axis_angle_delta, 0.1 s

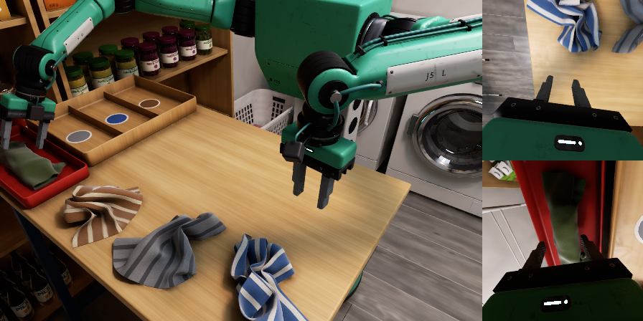R 787 -393 63, 46 0 -89, -89 -6 -45, 72. L 562 308 141, -1 0 -100, -4 -100 0, 40. Base. Camera 995 530 551, -61 -54 -58, -66 75 -1

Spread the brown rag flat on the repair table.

right position: -0.4 0.2 2.0; rotation: 0.70 0.71 -0.07 0.3
left position: 0.0 0.0 0.0
base: 0.0 0.0 0.0
